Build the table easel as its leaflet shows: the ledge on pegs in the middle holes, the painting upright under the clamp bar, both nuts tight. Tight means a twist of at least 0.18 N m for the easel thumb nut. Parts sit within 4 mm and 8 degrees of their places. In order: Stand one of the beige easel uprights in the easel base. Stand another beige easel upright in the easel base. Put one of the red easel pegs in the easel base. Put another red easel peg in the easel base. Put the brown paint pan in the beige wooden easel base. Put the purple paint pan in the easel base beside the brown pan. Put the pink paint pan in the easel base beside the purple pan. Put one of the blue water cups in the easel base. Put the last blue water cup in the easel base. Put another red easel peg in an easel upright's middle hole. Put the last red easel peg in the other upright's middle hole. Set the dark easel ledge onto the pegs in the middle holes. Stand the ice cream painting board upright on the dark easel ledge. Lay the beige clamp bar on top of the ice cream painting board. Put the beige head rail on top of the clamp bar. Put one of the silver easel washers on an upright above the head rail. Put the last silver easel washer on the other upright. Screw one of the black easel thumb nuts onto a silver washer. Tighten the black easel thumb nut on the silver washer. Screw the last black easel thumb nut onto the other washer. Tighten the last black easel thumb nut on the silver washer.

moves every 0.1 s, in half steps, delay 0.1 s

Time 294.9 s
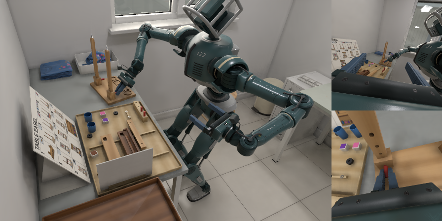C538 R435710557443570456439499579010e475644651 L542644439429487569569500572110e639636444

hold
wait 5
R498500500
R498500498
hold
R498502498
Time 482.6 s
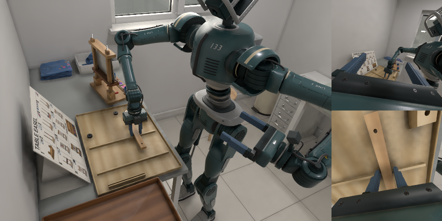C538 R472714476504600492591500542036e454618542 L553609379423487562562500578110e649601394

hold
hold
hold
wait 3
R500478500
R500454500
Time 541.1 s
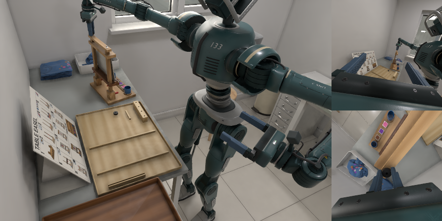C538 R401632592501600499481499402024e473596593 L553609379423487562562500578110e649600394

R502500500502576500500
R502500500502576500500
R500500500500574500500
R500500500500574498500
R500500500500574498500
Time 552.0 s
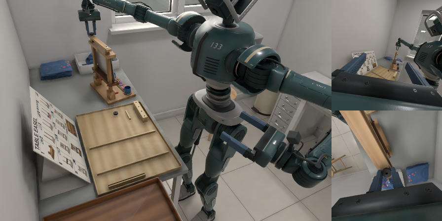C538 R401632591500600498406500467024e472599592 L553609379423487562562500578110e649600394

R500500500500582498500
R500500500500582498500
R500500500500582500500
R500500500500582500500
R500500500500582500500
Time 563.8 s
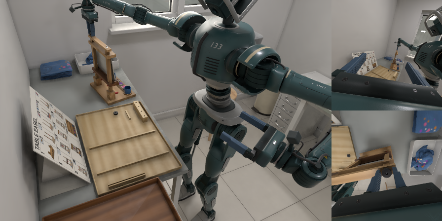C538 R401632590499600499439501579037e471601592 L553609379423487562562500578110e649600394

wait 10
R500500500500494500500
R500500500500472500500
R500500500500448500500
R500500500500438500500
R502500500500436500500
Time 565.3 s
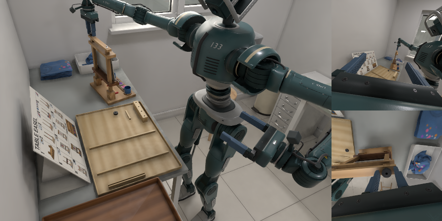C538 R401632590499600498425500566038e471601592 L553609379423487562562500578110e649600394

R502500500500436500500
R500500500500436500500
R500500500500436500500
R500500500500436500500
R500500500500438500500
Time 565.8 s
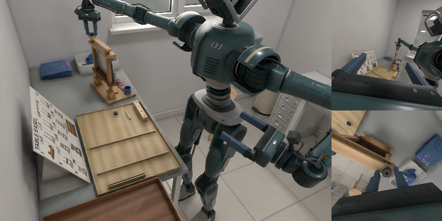C538 R402632591500600498401501514038e471601591 L553609379423487562562500578110e649600394

R500500500500438500500
R500500498500436500500
R500500498500436500500
R500500500500436500500
R500500502500436500500
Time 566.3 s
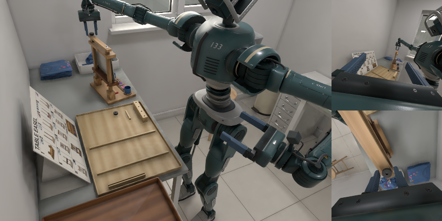C538 R402632591502600499412501452038e471601591 L553609379423487562562500578110e649600394

R500500500500436502500
R498500500500436502500
R500500500500436500500
R500500500500438500500
R500500500500438500500
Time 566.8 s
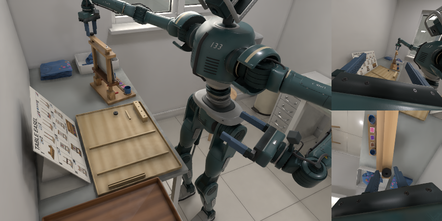C538 R401632592502600499453500412038e471601591 L553609379423487562562500578110e649600394

R500500502500436500500
R500500502500436500500
R500500500500436500500
R500500500500436500500
R500500500500436500500
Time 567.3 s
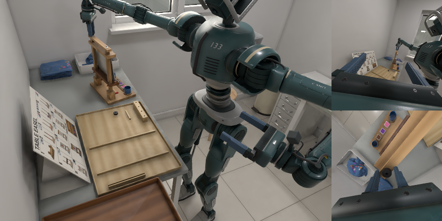C538 R400632592502600500503500400038e471601592 L553609379423487562562500578110e649600394

R500500500500436500500
R500500500500436500500
R500500500500444500500
R500498500500466500500
hold
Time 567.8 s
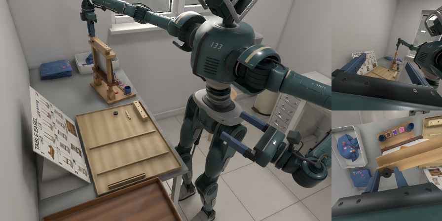C538 R400632592501600501556500417038e472600592 L553609379423487562562500578110e649600394

R500500500500498500500
hold
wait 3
R500500500500500500496
hold
R500500500500500500496
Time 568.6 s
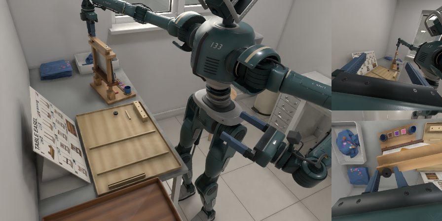C538 R400632592501600501561501421034e472600592 L553609379423487562562500578110e649600394

R500500500500500500496
R500500500500500500496
R500500500500500500496
R500500500500500500496
R500500500500500500496
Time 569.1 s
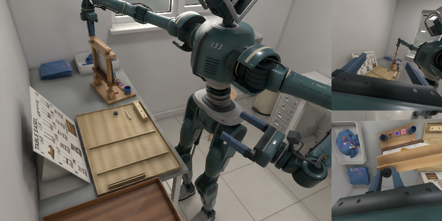C538 R400632592501600501561501421025e472600592 L553609379423487562562500578110e649600394

R500500500500500500496
hold
R500500500500500500496
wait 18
R500500500500508500500
R500500500500534500500
R500500500500558500500
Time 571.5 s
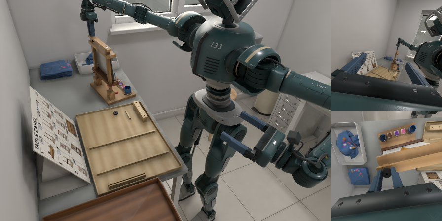C538 R400632592501600501553500415024e472600592 L553609379423487562562500578110e649600394

R500500500500570500500
R500500500500574500500
R500500500500574500500
R500500500500574500500
R500500500500572500500
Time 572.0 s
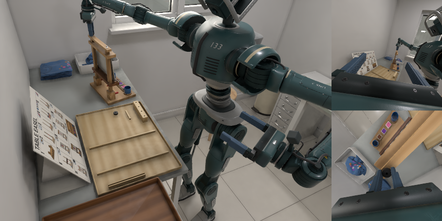C538 R400632592502600500497500400024e471601591 L553609379423487562562500578110e649600394

R500500500500572500500
R500500500500574500500
R500500500500574500500
R500500500500574500500
R500500500502572500500
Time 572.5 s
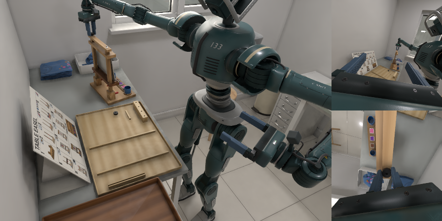C538 R401632592502600498431500428024e471601591 L553609379423487562562500578110e649600394

R500500500502572500500
R500500500500574500500
R500500500500568500500
R500500500500542500500
hold
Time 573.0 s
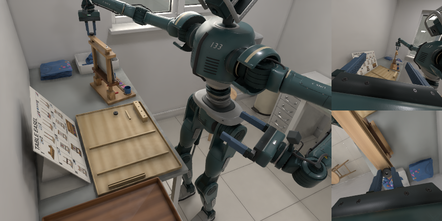C538 R402632591501600498403500477024e471602591 L553609379423487562562500578110e649600394

hold
R500500500500500500515
R500500500500500500514
hold
hold
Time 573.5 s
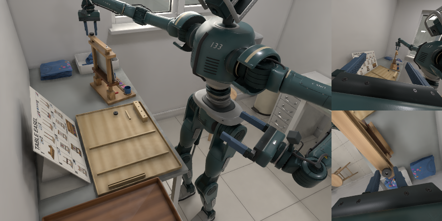C538 R402632591501600498402500478038e471602591 L553609379423487562562500578110e649600394

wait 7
R500500500500500500496
hold
R500500500500500500496
R500500500500500500496
R500500500500500500496
R500500500500500500496
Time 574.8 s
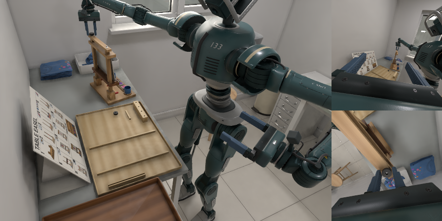C538 R402632591501600498402500478029e471602591 L553609379423487562562500578110e649600394

R500500500500500500496
R500500500500500500496
hold
R500500500500500500496
hold
hold
hold
hold
R500500500500500500506
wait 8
R500500500500502500500
R500500500500514500500
R500500500500526500500
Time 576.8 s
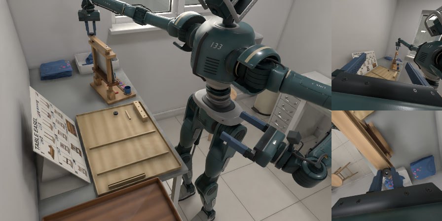C538 R402632591501600498402500479024e471602591 L553609379423487562562500578110e649600394

R500500500500532500500
R500500500500532500500
R500500500500532500500
R500500500500532498500
R500500500500532498500
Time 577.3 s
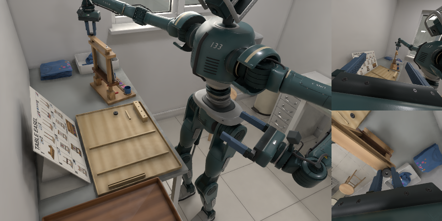C538 R402632591500600498400500505024e471602591 L553609379423487562562500578110e649600394

R500500500502532500500
R500500500502530500500
R500500502500530500500
R500500500500532500500
R500500500500532500500
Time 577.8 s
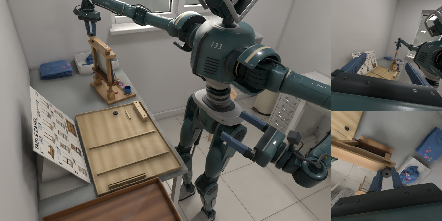C538 R401632591500600499406501533024e471602591 L553609379423487562562500578110e649600394

R500500500500532500500
R500500500500532500500
R500500500500532500500
R500500500500532500500
R500500500500532498500
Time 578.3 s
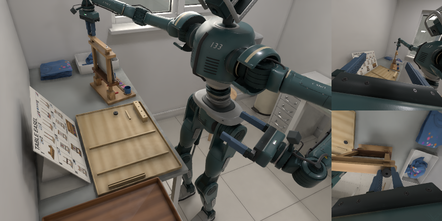C538 R401632590500600499421501561024e471602591 L553609379423487562562500578110e649600394

R500500500500528498500
R500500500500516500500
R500500500500506500500
hold
R500500500
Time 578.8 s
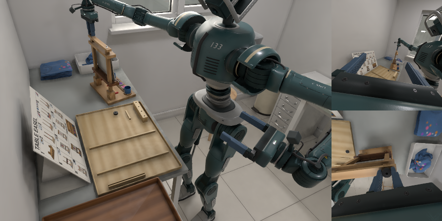C538 R401632590500600499432501574024e470603590 L553609379423487562562500578110e649600394

R500500500500500500514
hold
hold
hold
hold
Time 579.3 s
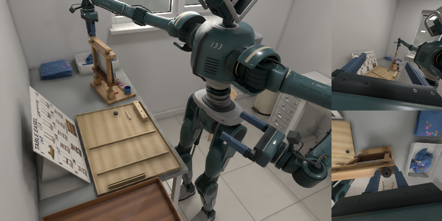C538 R401632590500600499432501574038e471603591 L553609379423487562562500578110e649600394

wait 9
R500500500500494500500
R500500500500472500500
R500500500500450500500
R500500500500438500500
R500500500500436500500
R500500502498436500500
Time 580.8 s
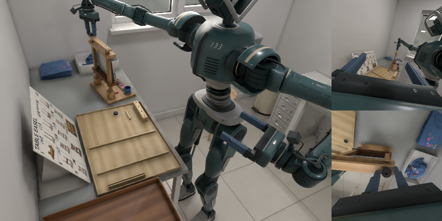C538 R401632590500600499413501550038e470602590 L553609379423487562562500578110e649600394

R502500502498436500500
R502500500500436502500
R500500500500436502500
R500500500500436500500
R500500500500436500500
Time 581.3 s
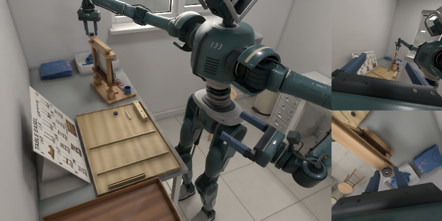C538 R402632591501600498400500494038e471602591 L553609379423487562562500578110e649600394

R500500498500436500500
R500500500498436500500
R500500500498436500500
R500500500500438502500
R500500500500438502500
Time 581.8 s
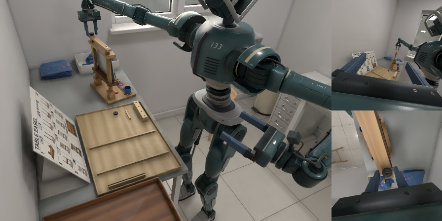C538 R401632592502600498420500440038e471602591 L553609379423487562562500578110e649600394

R500500500500436500500
R498500500498436500500
R498500500500436500500
R500500500500436500500
R500500500500436500500
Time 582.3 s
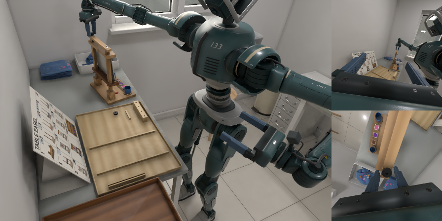C538 R401632592502600499472500404038e471601591 L553609379423487562562500578110e649600394

R500500500498436500500
R500500500498438502500
R500500500500436502500
R500500500500436500500
R500500500500436500500
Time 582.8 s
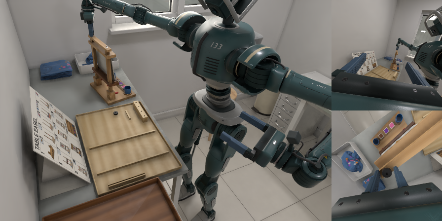C538 R400632592502600500530499404038e471601591 L553609379423487562562500578110e649600394

R500500500498438500500
R500500500498442500500
R500500500500464500500
hold
hold
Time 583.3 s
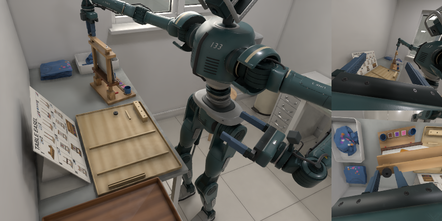C538 R399632592502600500567498426038e471601591 L553609379423487562562500578110e649600394

hold
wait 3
R500500500500500500496
hold
R500500500500500500496
hold
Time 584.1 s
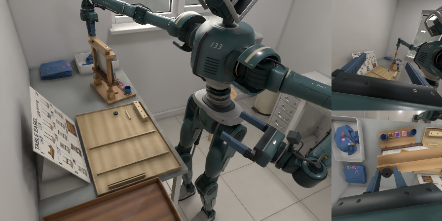C538 R399632592502600500568499427031e471601591 L553609379423487562562500578110e649600394

R500500500500500500496
hold
R500500500500500500496
hold
R500500500500500500496
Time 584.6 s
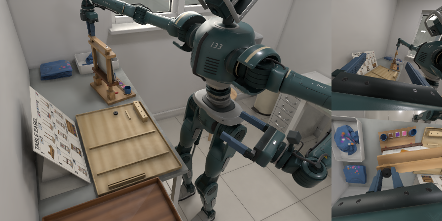C538 R399632592502600500568499427025e471601591 L553609379423487562562500578110e649600394

hold
hold
hold
hold
R500500500500500500506
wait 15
R500500500500508500500
R500500500500534500500
R500500500500560500500
R500500500500574500500
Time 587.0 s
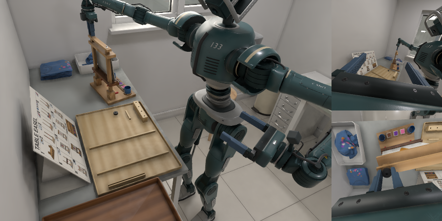C538 R400632592502600499549499413024e471601591 L553609379423487562562500578110e649600394

R500500500500576500500
R500500500502576500500
R500500500502576500500
R500500500502576498500
R500500500500576498500
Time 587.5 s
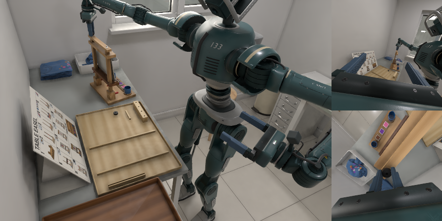C538 R401632592502600499483499402024e471602591 L553609379423487562562500578110e649600394

R500500500500576500500
R500500500502576500500
R500500500502576500500
R500500500502576498500
R500500500500576498500
